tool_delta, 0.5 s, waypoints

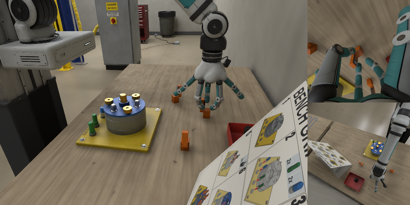R 171 336 634, -1 100 0, -20 0 -98, 38, tips 0 -27 147, 113 -37 129, 16 22 146, -16 21 146, -110 -36 132. Base. Camera 392, -2 46 89, 100 4 0

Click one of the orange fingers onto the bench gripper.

R500500528500500500501i501500500m500500500r500500500l496499496
